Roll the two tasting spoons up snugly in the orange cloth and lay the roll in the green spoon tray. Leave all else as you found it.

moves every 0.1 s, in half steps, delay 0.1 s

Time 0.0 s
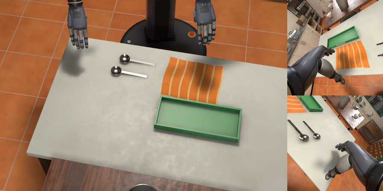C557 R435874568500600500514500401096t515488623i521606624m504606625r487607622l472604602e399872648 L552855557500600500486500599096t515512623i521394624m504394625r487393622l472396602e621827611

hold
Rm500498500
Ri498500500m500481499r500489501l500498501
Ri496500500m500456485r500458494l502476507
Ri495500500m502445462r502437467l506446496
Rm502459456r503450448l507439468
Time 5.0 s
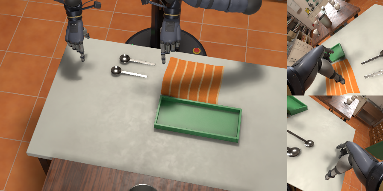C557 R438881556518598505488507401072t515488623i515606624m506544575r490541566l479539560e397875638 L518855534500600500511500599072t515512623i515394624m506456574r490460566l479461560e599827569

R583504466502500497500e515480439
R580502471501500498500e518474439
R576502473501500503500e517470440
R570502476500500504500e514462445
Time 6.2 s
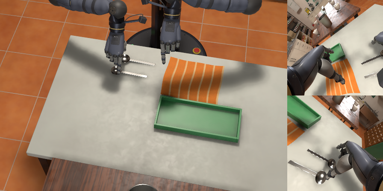C557 R475884542505600503482503402072t515488623i515606624m506544575r490541566l479539560e407853605 L518855534500600500511500599072t515512623i515394624m506456574r490460566l479461560e599827569

R508500495496502507500e508476486
R505500496497502505500e505486491
Re503488495
R501500498
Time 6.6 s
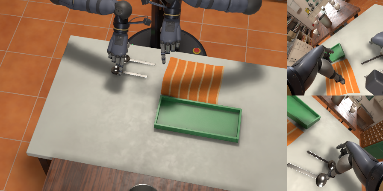C557 R476884540500600500481500402072t515488623i515606624m506544575r490541566l479539560e409847602 L518855534500600500511500599072t515512623i515394624m506456574r490460566l479461560e599827569

hold
hold
Rt500501500i500499500 L502500501500502500500t500499500i500501500
R500502500t500509502i500491502 L515506502500510500500t500491502i500509502
R500504500t500512501i500488501 L535512504500518500500t500488501i500512501
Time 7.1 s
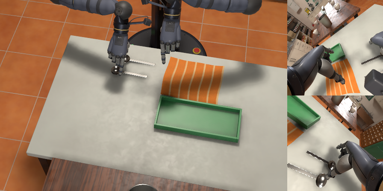C557 R476884540500600500481500402071t515488623i515605624m506544575r490541566l479539560e409847602 L518855534500600500511500599071t515512623i515395624m506456574r490460566l479461560e599828569

R502506501t500514499i500485496 L558520504499530502500t500486499i500515496
R502508501t500511495i500488492 L573526506499542502500t500489495i500512492
R502508501t500511489i501486483 L582528507500548500500t500489489i501514483
R500508500t501511484i501489486 L584528508500548500500t501489484i501511486
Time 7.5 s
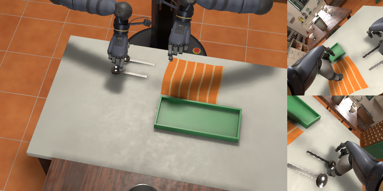C557 R476885540500600500481500402046t515504623i516587621m506544575r490541566l479539560e409847602 L529859535500600499532501595046t515496623i516413621m506456574r490460566l479461560e614833574

R499510502t501511487i501490492 L584530508501548503500t501489487i501510492
R499510502500502500500t501513492i501491498 L584530508501548503500t501487492i501509498e585520569
R500510500i500495500 L585530506500548500500i500505500
R500510500t500504500i500496500 L584530508500550500500t500496499i500504500
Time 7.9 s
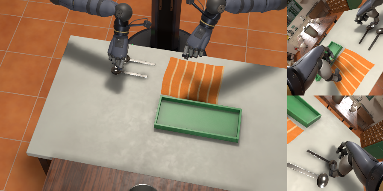C557 R476887540500600500480500402024t517519607i517572608m506544575r490541566l479539560e409848602 L547865536499600500564501577024t517481607i517428608m506456574r490460566l479461560e634839588

R500512500 L584532508500550500500
R500510500t500499500 L583530505499548502500
R500510500t500502500 L585530506499548502500t500499500
R500508500t500501499i500497499m500500499r500500499l500500499 L584530508500550500500t500501500i500502499l500500499
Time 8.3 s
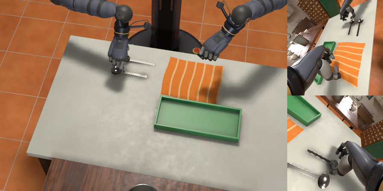C557 R476890540500600500480500402018t517523607i517569608m506544574r490541566l479539560e409849603 L568873538498600500589502545018t517477606i517431608m506456574r490460566l479461560e646843603

R500508500t500502500i500500499m501500500r500499500 L584530508500550500500t500497499i501505498m500500498r500499498l500500498
R500510500i500501500m501500500 L582530507500550500500t500499500i500501500m501500500r500499500l500500499
R500512500m500500501 L583530505500550500500t500496499i500503499m500500499r500500499l500500499
R500510500m499500500l500500501 L582530507500548500500t500500501i499497501m500500502r500500501l500500501
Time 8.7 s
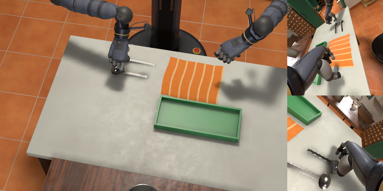C557 R476891540500600500480500402016t517525607i517568607m507544574r490540566l479539559e409850603 L584878540497600500599503515015t517475606i518434607m506457573r490460565l479461559e648844607

R500512500r500501500 L570526507498542499500m500500501
R500516500 L557520506498534499500
R499522502 L537514504501524498500i500499500
R499524502 L521508501501512498500
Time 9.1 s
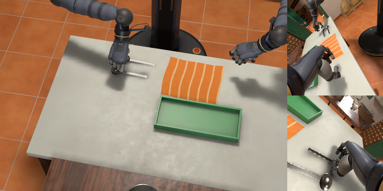C557 R476895540500600500480500402015t517526607i517569608m506544574r490540566l479539560e409852603 L600884542497600500598503481016t517475606i517432608m506457574r490460566l478461559e648846607

R497526501 L507502500501506498500
R500522500 L502500501
R500514500
hold
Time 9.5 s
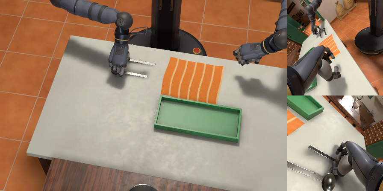C557 R476900540500600500480500402016t517526607i517569608m506544574r490540566l479539560e410854604 L602885542497600501597503477016t517475606i517431608m506457574r490460566l478461559e648846606

hold
L500500500
hold
R500504500
R500508500
R500510500
